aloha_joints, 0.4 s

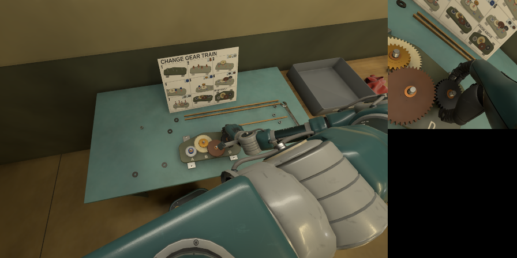R joints 4 78 -68 121 -14 -50 107, 299 -312 910, -1 0 -100, 97 -24 -1, 60, tips 15 8 124, 24 83 125, 6 84 125, -10 43 56, -22 42 50. Torso joints 915. Base. Camera 107 -33 1615, 40 -19 -90, -43 -90 0
[0.062, 1.369, -1.179, 2.106, -0.242, -0.871, 1.874, 0.63, 0.015, 0.008, 0.124, 0.024, 0.083, 0.125, 0.006, 0.084, 0.125, -0.010, 0.043, 0.056, -0.022, 0.042, 0.050, 0.915, 0.000, 0.000, 0.000]

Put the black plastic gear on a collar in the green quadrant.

[0.063, 1.367, -1.178, 2.105, -0.240, -0.871, 1.872, 0.67, 0.015, 0.006, 0.124, 0.024, 0.086, 0.125, 0.006, 0.086, 0.125, -0.010, 0.043, 0.056, -0.021, 0.041, 0.051, 0.915, 0.000, 0.000, 0.000]
